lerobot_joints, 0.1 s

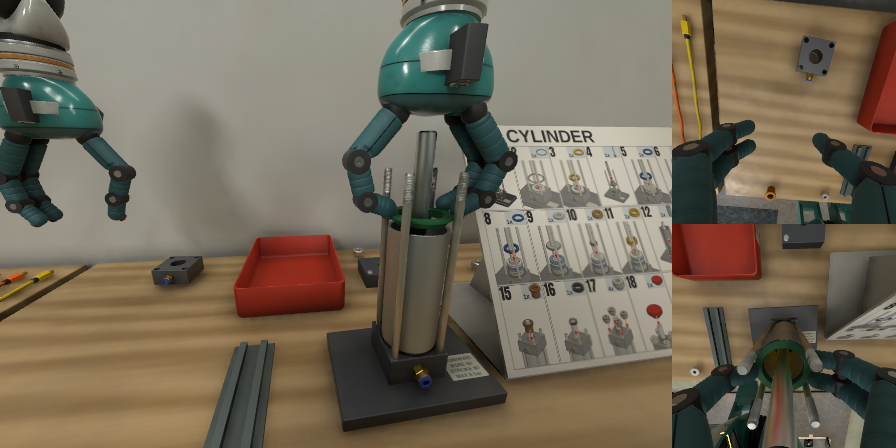R joints 110 58 -92 109 -72 77 -22, 414 -124 179, 0 1 -100, 2 -100 -1, 46, tips 0 -33 131, 12 30 131, -12 30 131. L joints 97 56 -84 71 -78 87 -55, 562 258 162, 0 1 -100, 2 -100 -1, 61, tips 0 40 145, 12 -39 147, -12 -38 146. Torso joints 488. Base. Head -9 17. Camera 200 -14 241, 94 -14 -30, -15 -99 0
{"right_j1.pos": 109.8, "right_j2.pos": 58.3, "right_j3.pos": -91.7, "right_j4.pos": 108.7, "right_j5.pos": -71.8, "right_j6.pos": 77.1, "right_j7.pos": -21.7, "right_grip.pos": 37, "right_thumb_x.pos": 0.0, "right_thumb_y.pos": -33.1, "right_thumb_z.pos": 130.5, "right_index_x.pos": 11.5, "right_index_y.pos": 30.0, "right_index_z.pos": 131.0, "right_middle_x.pos": -11.5, "right_middle_y.pos": 30.5, "right_middle_z.pos": 130.9, "left_j1.pos": 96.5, "left_j2.pos": 56.2, "left_j3.pos": -83.6, "left_j4.pos": 70.6, "left_j5.pos": -78.1, "left_j6.pos": 86.8, "left_j7.pos": -55.1, "left_grip.pos": 48, "left_thumb_x.pos": 0.0, "left_thumb_y.pos": 39.6, "left_thumb_z.pos": 145.3, "left_index_x.pos": 11.5, "left_index_y.pos": -38.8, "left_index_z.pos": 146.5, "left_middle_x.pos": -11.5, "left_middle_y.pos": -38.4, "left_middle_z.pos": 146.3, "t1.pos": 488.1, "forward.pos": 0.0, "left.pos": 0.0, "turn_left.pos": 0.0, "pan.pos": -8.7, "tilt.pos": 17.2}

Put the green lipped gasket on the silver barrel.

{"right_j1.pos": 109.4, "right_j2.pos": 58.2, "right_j3.pos": -91.8, "right_j4.pos": 108.8, "right_j5.pos": -72.3, "right_j6.pos": 76.7, "right_j7.pos": -21.6, "right_grip.pos": 25, "right_thumb_x.pos": 0.0, "right_thumb_y.pos": -29.7, "right_thumb_z.pos": 129.4, "right_index_x.pos": 11.5, "right_index_y.pos": 26.6, "right_index_z.pos": 129.7, "right_middle_x.pos": -11.5, "right_middle_y.pos": 27.4, "right_middle_z.pos": 129.5, "left_j1.pos": 96.5, "left_j2.pos": 56.2, "left_j3.pos": -83.6, "left_j4.pos": 70.7, "left_j5.pos": -78.1, "left_j6.pos": 86.8, "left_j7.pos": -55.1, "left_grip.pos": 49, "left_thumb_x.pos": 0.0, "left_thumb_y.pos": 39.8, "left_thumb_z.pos": 145.3, "left_index_x.pos": 11.5, "left_index_y.pos": -39.3, "left_index_z.pos": 146.6, "left_middle_x.pos": -11.5, "left_middle_y.pos": -38.7, "left_middle_z.pos": 146.3, "t1.pos": 488.1, "forward.pos": 0.0, "left.pos": 0.1, "turn_left.pos": 0.0, "pan.pos": -8.7, "tilt.pos": 17.2}
